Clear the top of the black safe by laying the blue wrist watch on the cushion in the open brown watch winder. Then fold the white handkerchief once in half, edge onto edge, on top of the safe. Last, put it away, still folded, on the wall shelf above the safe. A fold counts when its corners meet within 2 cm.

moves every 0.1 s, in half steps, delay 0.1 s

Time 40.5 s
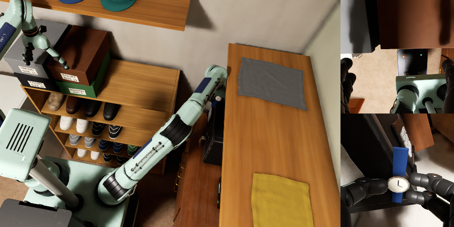C558 R589771454530593521423510563030t500474658i515527660m485525659e521704364 L369719457500600500599500484152t500592677i515409678m485409678e338685382

hold
Rt500503499i500497499m500498500
Rt500501500i500499500m500499500
Rt500499500i500501500m500501500
hold
Rt500499500i500501500m500502500
Rt500499500i500501500m500502500
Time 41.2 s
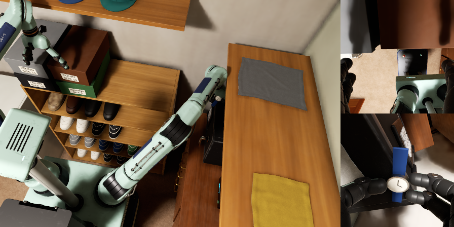C558 R589771454530593521423510563033t500472658i515528660m485526659e521704364 L369719457500600500599500484152t500592677i515409678m485409678e338685382

Rt500498500i500502500m500502500
Ri500502500
hold
Rt500499500i500499500m500501500
Rt500498500i500500501m500502500
R506504498494498499500t500496500i500502500m500504501
R506508498488492497500
R506508501480486497500
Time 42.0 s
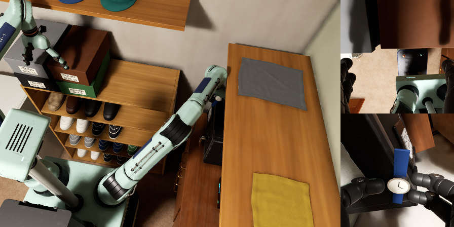C558 R590772453530594518421514560041t500467658i515531660m485531659e522705366 L369719457500600500599500484152t500592677i515409678m485409678e338685382

R501508502476484498500
R500510500472480499500
R500510500470476500500m500502502
R501510502471476501500 L503500500
R500504503476478501500
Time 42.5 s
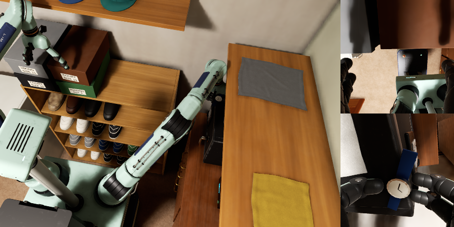C558 R590773453529596503413525542043t500467658i515532660m485532660e522710374 L369719457500600500599500484152t500592677i515409678m485409678e338685382

R500502503483486500500t500500501
R501502502490492500500t500500501
hold
hold
R500500500498500501500
